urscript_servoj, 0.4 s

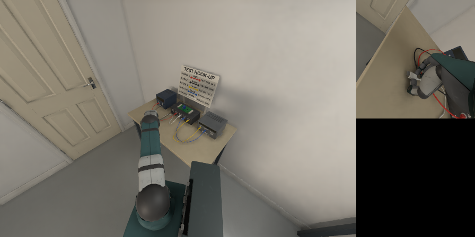R joints 67 79 52 11 -18, 352 -692 -2, -15 -11 -98, 59 -80 0, 6, tips 18 32 107, 18 62 108, 6 43 74. Torso joints 742. Base. Head -78 43. Camera -43 91 850, 15 -72 -68, -98 -20 0
servoj([1.1769, 1.3719, 0.9038, 0.1929, -0.3059])
rq_move(239)
set_thumb([0.018, 0.032, 0.107])
set_index([0.018, 0.062, 0.108])
set_middle([0.006, 0.043, 0.074])
set_torso([0.742])
set_base([0.000, 0.000, 0.0000])
set_head([-1.3658, 0.7437])

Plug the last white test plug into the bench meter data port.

servoj([1.1773, 1.3751, 0.8997, 0.1952, -0.3066])
rq_move(249)
set_thumb([0.018, 0.034, 0.105])
set_index([0.018, 0.058, 0.106])
set_middle([0.006, 0.043, 0.071])
